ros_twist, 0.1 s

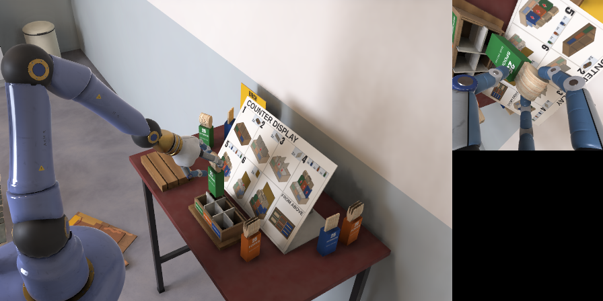R 560 15 996, 72 -16 -68, 66 -14 74, 48, tips 0 -39 147, 26 11 150, -27 11 150. Base. Camera -109 -731 1812, 55 57 -61, 72 -69 1

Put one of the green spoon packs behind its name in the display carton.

twist: {linear: {x: -0.003, y: 0.001, z: -0.035}, angular: {x: 0.00, y: 0.00, z: 0.00}}
gripper: {position: 0.034}
thumb: {thumb_x: 0.000, thumb_y: 0.000, thumb_z: 0.000}
index: {index_x: 0.000, index_y: 0.000, index_z: 0.000}
middle: {middle_x: 0.000, middle_y: 0.000, middle_z: 0.000}
cmd_vel: {linear: {x: 0.000, y: 0.000}, angular: {z: 0.00}}
